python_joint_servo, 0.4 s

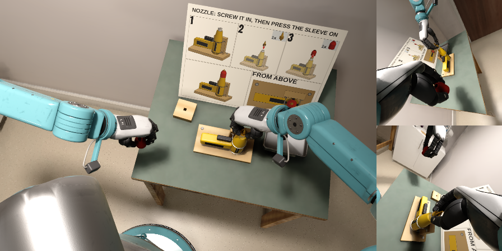R joints 110 50 -118 103 117 -39 -36, 483 -172 161, 0 -1 -100, 30 95 -1, 10, tips 15 33 124, 24 57 125, 7 57 125. L joints 90 46 -91 137 56 -62 48, 371 69 179, 0 0 -100, -64 77 0, 19, tips 15 -28 124, 23 -63 126, 7 -62 125. Torso joints 310. Base. Camera 157 -124 975, 34 11 -93, 31 -95 0
right.servo_j([1.926, 0.880, -2.056, 1.792, 2.037, -0.681, -0.634])
right.gripper.move(0.010)
right.move_thumb(0.015, 0.033, 0.124)
right.move_index(0.024, 0.057, 0.125)
right.move_middle(0.007, 0.057, 0.125)
left.servo_j([1.575, 0.805, -1.588, 2.392, 0.979, -1.090, 0.831])
left.gripper.move(0.019)
left.move_thumb(0.015, -0.028, 0.124)
left.move_index(0.023, -0.063, 0.126)
left.move_middle(0.007, -0.062, 0.125)
torso.move(0.310)
base.move(0.000, 0.000, 0.000)

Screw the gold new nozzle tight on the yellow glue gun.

right.servo_j([2.074, 0.897, -2.215, 2.028, 1.329, -0.566, 0.488])
right.gripper.move(0.000)
right.move_thumb(0.016, 0.048, 0.119)
right.move_index(0.022, 0.049, 0.122)
right.move_middle(0.006, 0.048, 0.121)
left.servo_j([1.584, 0.803, -1.582, 2.397, 0.987, -1.098, 0.835])
left.gripper.move(0.004)
left.move_thumb(0.016, -0.047, 0.118)
left.move_index(0.022, -0.053, 0.122)
left.move_middle(0.006, -0.054, 0.122)
torso.move(0.307)
